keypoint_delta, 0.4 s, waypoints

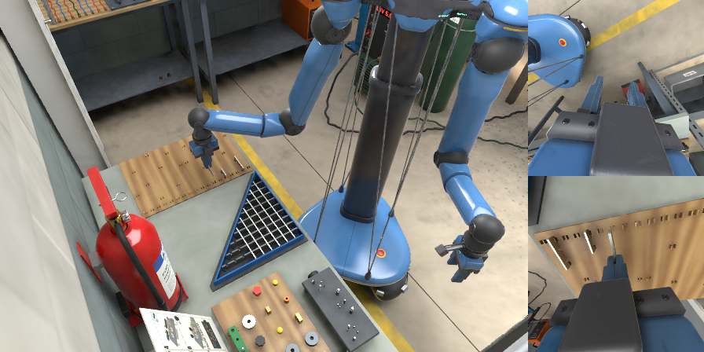R -231 1088 998, 0 100 0, -86 0 -51, 3. L 554 1077 546, 0 100 0, -10 0 -100, 46. Base. Camera 1154, -1 76 65, 100 2 0

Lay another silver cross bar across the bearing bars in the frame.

R548487371495501502503501507 L500500500 B500500500
